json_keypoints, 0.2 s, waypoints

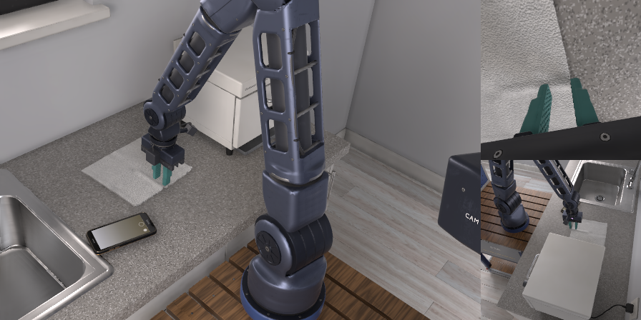R 570 -79 37, 9 0 -100, -99 -7 -9, 25. Camera -256 597 934, 50 -61 -61, -74 -67 7
{"arm": {"points": [559.0, -78.9, 156.5, 592.1, -77.0, 39.0, 547.2, -80.4, 35.0]}}

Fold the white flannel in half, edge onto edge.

{"arm": {"points": [558.0, -78.6, 154.3, 591.2, -77.0, 36.8, 546.2, -80.0, 32.8]}}
